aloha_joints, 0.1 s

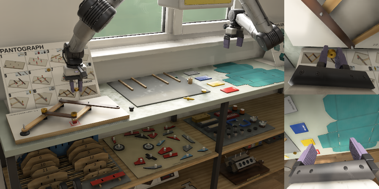R joints -36 17 35 132 33 -106 -12, 165 -446 189, 0 0 -100, 0 -100 0, 94. L joints -59 51 19 110 51 -58 -4, 126 535 97, 0 0 -100, 15 99 0, 23. Torso joints 503. Base. Camera -1130 929 600, 80 -47 -38, -50 -87 2
[-1.035, 0.886, 0.339, 1.919, 0.891, -1.010, -0.072, 0.24, -0.621, 0.299, 0.608, 2.309, 0.584, -1.848, -0.217, 1.00, 0.503, 0.000, 0.000, 0.000]

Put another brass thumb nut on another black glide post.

[-0.960, 0.845, 0.410, 1.773, 0.972, -1.056, -0.173, 0.00, -0.620, 0.299, 0.607, 2.310, 0.582, -1.849, -0.216, 1.00, 0.502, 0.000, 0.000, 0.000]
